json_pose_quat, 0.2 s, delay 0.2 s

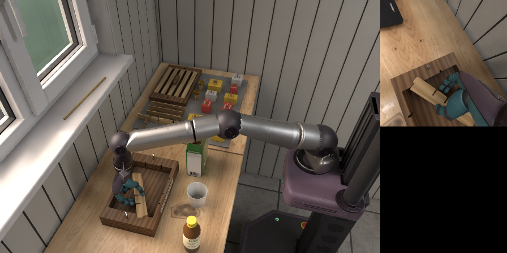R 657 294 60, -54 -14 -83, 69 49 -53, 34, tips 15 22 125, 24 71 125, 6 72 126, -10 40 66, -22 39 59. Base. Camera 284 886 1052, 20 -70 -69, -96 -27 -1
{"arm": {"position": [0.657, 0.294, 0.060], "rotation": [0.212, -0.463, -0.837, 0.198], "gripper": 0.034, "thumb": [0.015, 0.022, 0.125], "index": [0.024, 0.071, 0.125], "middle": [0.006, 0.072, 0.126], "ring": [-0.010, 0.040, 0.066], "little": [-0.022, 0.039, 0.059]}, "base": [0.000, 0.000, 0.000]}

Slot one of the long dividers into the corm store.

{"arm": {"position": [0.650, 0.292, 0.053], "rotation": [0.211, -0.463, -0.838, 0.198], "little": [-0.021, 0.039, 0.059]}}
